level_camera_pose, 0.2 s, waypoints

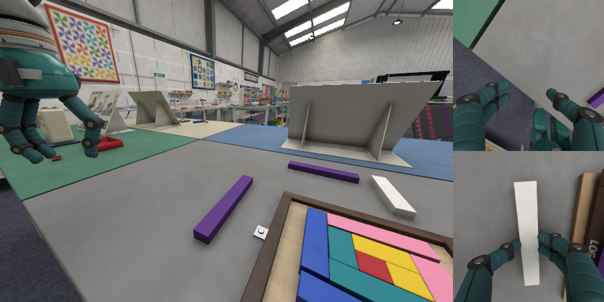R 579 194 -74, 0 100 0, 48 0 88, 25, tips 0 -20 145, 12 22 147, -12 22 147. L -280 86 248, 0 100 0, 99 0 15, 57, tips 0 38 145, 12 -36 147, -12 -37 147. Base. Camera 218, 0 33 94, 100 0 0
R645549232500600500548500588025t500500500i500500500m500500500 L430522312500600500599500515057t500500500i500500500m500500500 B500500500

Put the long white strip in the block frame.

R645546232500600500548500588011t500510496i500490497m500491498 L430522312500600500599500516057
